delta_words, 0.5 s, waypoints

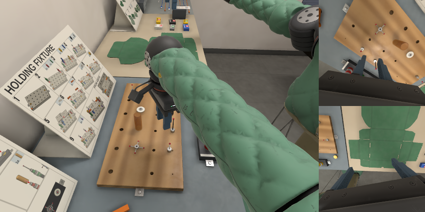R 53 243 985, 0 100 0, -22 0 98, 110. L 15 413 392, 1 100 0, -40 0 92, 34. Base. Camera 516, 0 67 74, 100 -1 0

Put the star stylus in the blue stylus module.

R right 0 tipaway 0 L left 77 down 61 near 23 ccw 12 tipleft 1 B500500500
